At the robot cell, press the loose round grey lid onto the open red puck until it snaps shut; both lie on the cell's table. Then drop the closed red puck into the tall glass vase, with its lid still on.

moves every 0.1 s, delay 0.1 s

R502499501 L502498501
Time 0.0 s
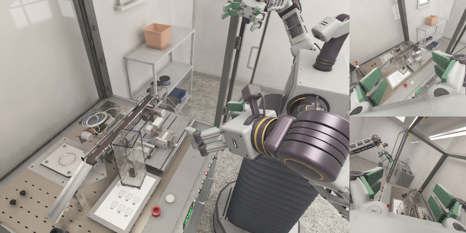C540 R557562457439507421421484560112e657580576 L519587341456550574581487557112e617627298

L500505504498498499500
L495516510496495497500
L490528516494491495500
L487538521492487494500
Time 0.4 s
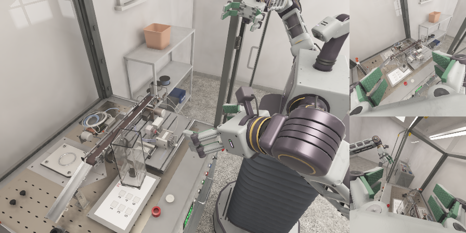C540 R557563457439508421421484560112e657580576 L517592343454554570578487561112e618627298

L486545523490485493500
L485547522490485493493e511486502
L485548520490484494500e506485502
L485549520490484494487e502483501
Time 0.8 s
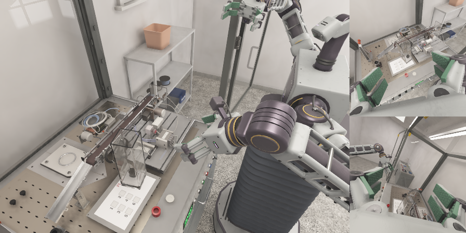C540 R557563457439508421421484560112e657580576 L510611353447568551562490578108e624622299

R502498500 L486549519491484495500
L487549519491483495491
L488549518491483496500
L488549518490483497491e473478501
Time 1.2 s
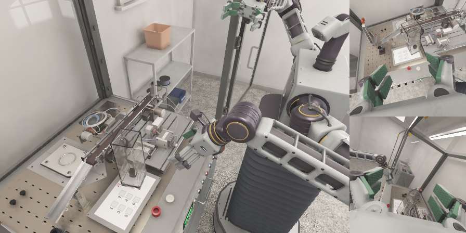C540 R557562457439508421421484560112e657580576 L504633360444578527541497591091e624613299

L488549517490483497500e462485500
L488550517491483497492
L488551516493485498500
L489551516496487500492
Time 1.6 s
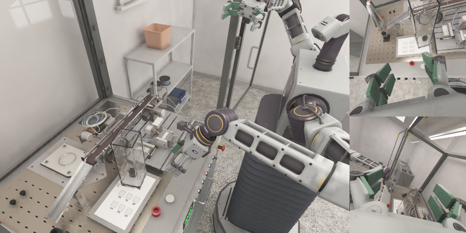C540 R557562457439508421421484560112e657580576 L498655367444583502518509598077e609606300

L491550515500489500500
L493550515503491501492
L494551514505492501500
L494552514505493501495
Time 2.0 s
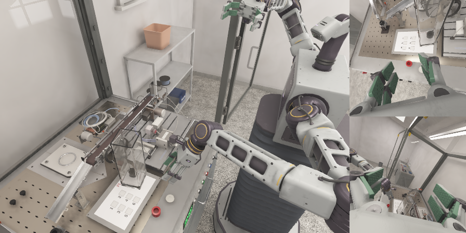C540 R557562457439508421421484560112e657580576 L494678374445583494503509600062e591609302

L494553513505493501500
L496554512505492501500
L497554510504494501500
L499553509502497500500
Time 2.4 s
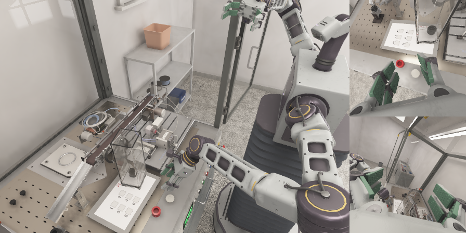C540 R557562457439508421422484560112e657580576 L491701379445583495492501600058e579617304

L502549508
L504542505
L505534503
L505524502
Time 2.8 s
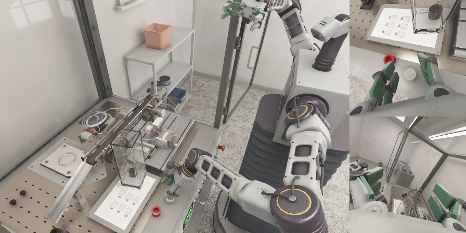C540 R557562457439508421421484560112e657580576 L492721381445583495491500600058e570626308

L504514501
hold
hold
hold
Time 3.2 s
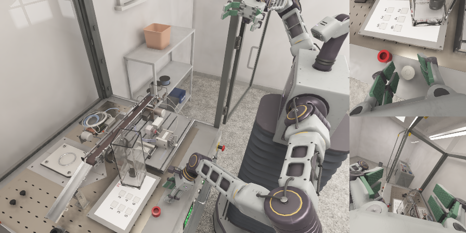C540 R557562457439508421421484560112e657580576 L492727382445583495491500600058e568630309

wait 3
L501497501
L502497501
hold
L502498500
hold
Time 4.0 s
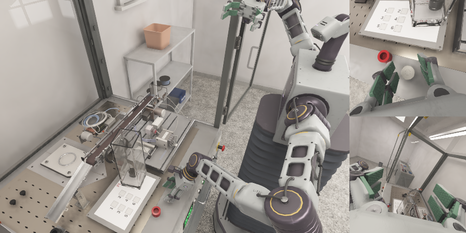C540 R557562457439508421421484560112e657580576 L493727382445583495491500600058e568630309

hold
L500501498
L499504496
L499506496
L500506497
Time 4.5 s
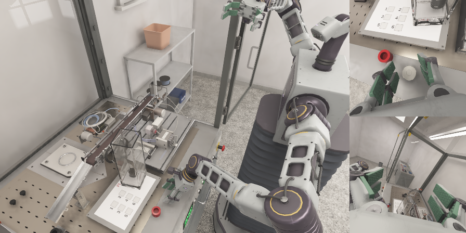C540 R557562457439508421421484560112e657580576 L492728381445583495491500600058e568630309

L500505498
L500503499
L501501500
hold
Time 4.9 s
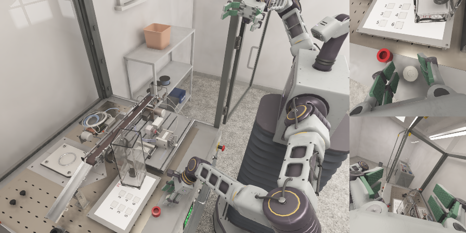C540 R557562457439508421421484560112e657580576 L491731379445583495491500600058e568631309

hold
L501499501500499501474
hold
L501498500500500500500
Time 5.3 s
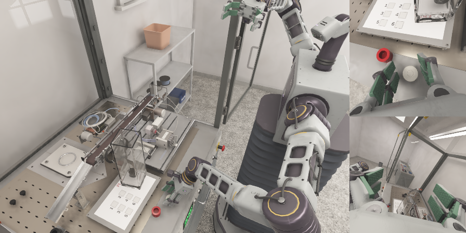C540 R557562457439508421421484560112e657580576 L492731380444583494490500599053e568631309

hold
hold
hold
L501497501
L501491500500500500490
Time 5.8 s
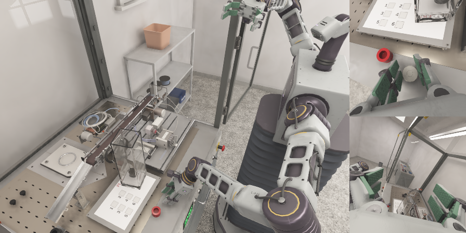C540 R557562457439508421421484560112e657580576 L491731379445583494490500600039e568631309

L501483498
L498477490
L494476482
L491483477
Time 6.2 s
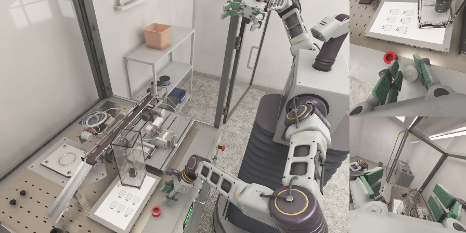C540 R557562457439508421421484560112e657580576 L490724377445583494490500600039e570627308

L490492475
L492498478
L494499483
L498499491
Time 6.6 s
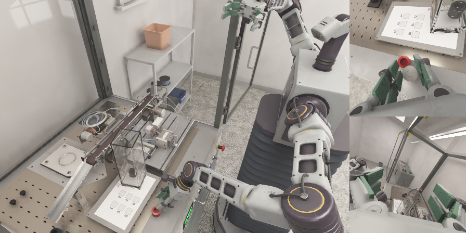C540 R557562457439508421421484560112e657580576 L486722367445583495490500600039e574621306

L500498497
hold
hold
hold
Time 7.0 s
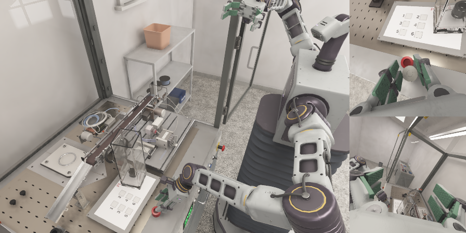C540 R557562457439508421421484560112e657580576 L485722365445583494490500600039e575620306

hold
L494499499
L486499497
L483500496
L484502497
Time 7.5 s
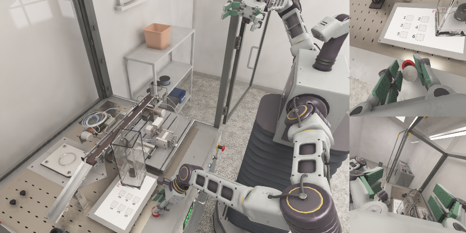C540 R557562457439508421421484560112e657580576 L481722364445583494490500600039e574622306

L489504498
L495504499
L500504500
L501504500
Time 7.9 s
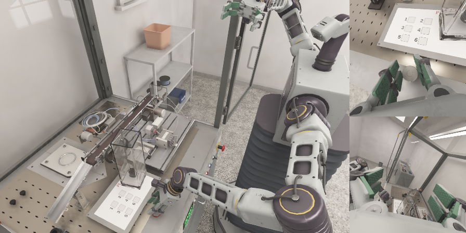C540 R557562457439508421421484560112e657580576 L477725364445583494490500600039e571625307

L501504500
L501504500
L502504501
L502504501
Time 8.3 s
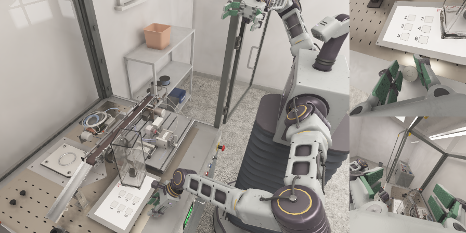C540 R557562457439508421421484560112e657580576 L477726364444583494490500600039e571626308

L502504500
hold
hold
L501495500
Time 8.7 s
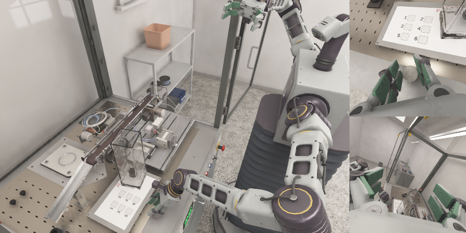C540 R557562457439508421421484560112e657580576 L477727364444583495490500600039e571626308

L501483500
L500466501500501500500
L501453502e514486493
L501446504500502501500
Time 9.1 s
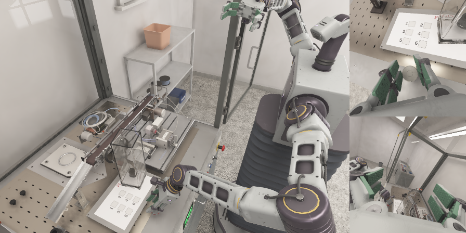C540 R556563457439508421421484560112e657580576 L476718364445583495491500600039e573623307

L499441505500504501500
L498441505500504500500
L496442507500504500500
L495442509500504500500
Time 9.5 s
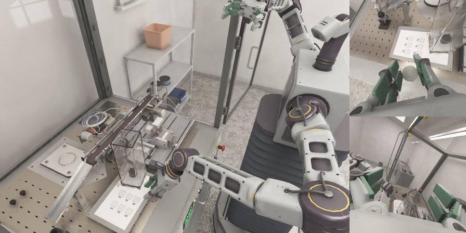C540 R557562457439508421421484560112e657580576 L476694366444583498496500600039e580616304

L494442511500504500500
L493442512500504501500
L491444514500504501500
L489445518500504501500
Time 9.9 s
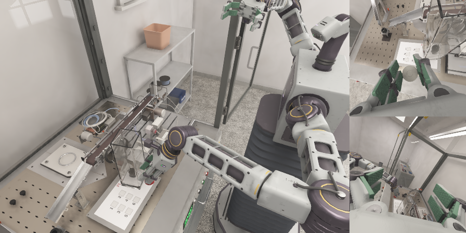C540 R557562457439508421421484560112e657580576 L472670370443582501502500600039e581615304

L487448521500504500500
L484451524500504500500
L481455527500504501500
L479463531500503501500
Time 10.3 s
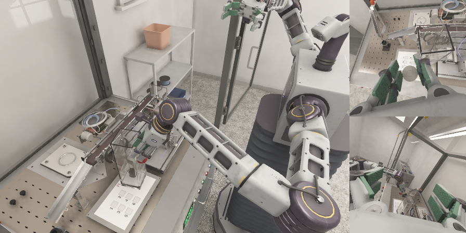C540 R557562457439508421421484560112e657580576 L465649379444583505508500600039e571621308

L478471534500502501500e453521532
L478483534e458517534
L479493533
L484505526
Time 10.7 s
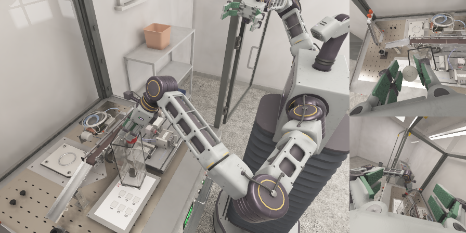C540 R557562457439508421421484560112e657580576 L455639393444582506511500599039e552630320

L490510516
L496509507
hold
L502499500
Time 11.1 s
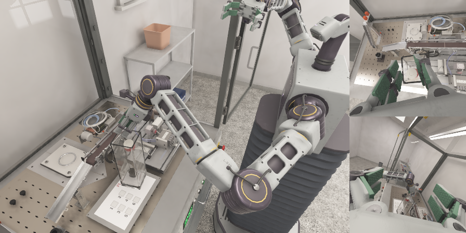C540 R557562457439508421421484560112e657580576 L451643400443582506510500599040e546634327

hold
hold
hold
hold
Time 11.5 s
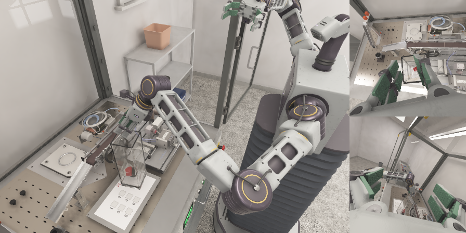C540 R557562457439508421421484560112e657580576 L451643400443582506511500599040e546634327

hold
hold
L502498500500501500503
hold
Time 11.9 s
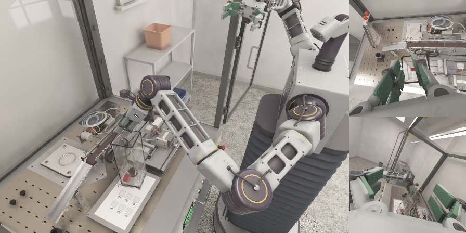C540 R557562457439508421421484560112e657580576 L451643399443582506511500599029e546634327

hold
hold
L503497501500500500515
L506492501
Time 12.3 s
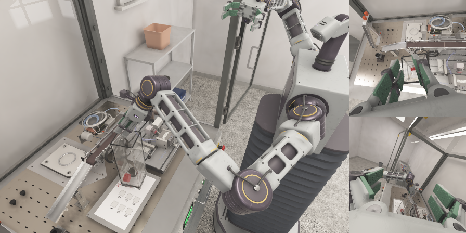C540 R557562457439508421421484560112e657580576 L451643399443582507511500599035e546634327

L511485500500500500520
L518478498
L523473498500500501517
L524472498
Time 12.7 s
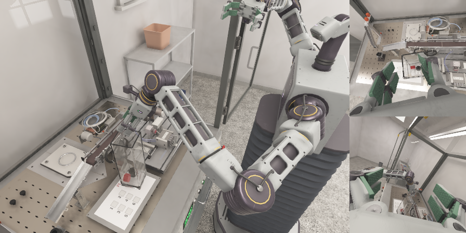C540 R557562457439508421421484560112e657580576 L456637399443582507511500599063e547632326

L524473499500500500512
L520477499
L516484499
L509490500
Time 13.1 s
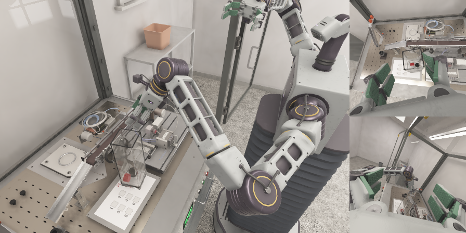C540 R557562457439508421421484560112e657580576 L464627398443582507511500599081e549630324

hold
hold
hold
hold
